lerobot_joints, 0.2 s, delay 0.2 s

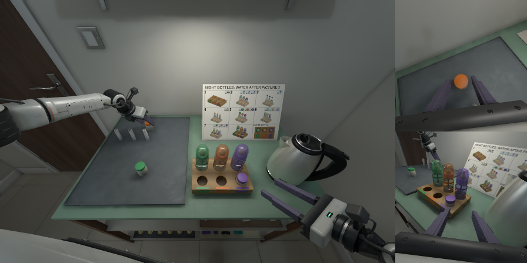R joints 47 87 -94 131 -58 -10 -63, 395 -199 90, 63 61 -47, 69 -72 -1, 63. L joints 85 53 -104 67 -92 42 14, 661 420 67, 50 -4 -87, -7 -100 0, 60. Torso joints 384. Base. Head 12 44. Camera 150 17 557, 70 15 -69, 21 -98 0
{"right_j1.pos": 46.7, "right_j2.pos": 87.0, "right_j3.pos": -94.1, "right_j4.pos": 130.7, "right_j5.pos": -57.6, "right_j6.pos": -10.2, "right_j7.pos": -63.4, "right_grip.pos": 49, "left_j1.pos": 84.7, "left_j2.pos": 53.1, "left_j3.pos": -104.4, "left_j4.pos": 67.0, "left_j5.pos": -92.5, "left_j6.pos": 42.2, "left_j7.pos": 13.8, "left_grip.pos": 47, "t1.pos": 383.8, "forward.pos": 0.0, "left.pos": 0.0, "turn_left.pos": 0.0, "pan.pos": 11.9, "tilt.pos": 44.0}

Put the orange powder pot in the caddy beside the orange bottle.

{"right_j1.pos": 46.7, "right_j2.pos": 87.0, "right_j3.pos": -94.0, "right_j4.pos": 130.7, "right_j5.pos": -57.6, "right_j6.pos": -10.2, "right_j7.pos": -63.4, "right_grip.pos": 49, "left_j1.pos": 83.5, "left_j2.pos": 52.3, "left_j3.pos": -104.3, "left_j4.pos": 65.8, "left_j5.pos": -92.4, "left_j6.pos": 41.1, "left_j7.pos": 13.4, "left_grip.pos": 47, "t1.pos": 383.8, "forward.pos": 0.0, "left.pos": 0.0, "turn_left.pos": 0.0, "pan.pos": 11.8, "tilt.pos": 44.0}
